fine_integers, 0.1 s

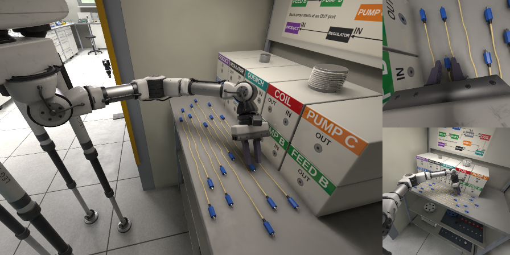R 872 106 35, 25 -47 -85, -88 -48 0, 24. Base. Camera 787 -355 454, -22 80 -56, 97 26 0
87217,10593,3517,23834,-14175,6879,2422,0,0,0

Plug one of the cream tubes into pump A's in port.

87164,10612,2384,23768,-14396,6712,1922,-21,0,0
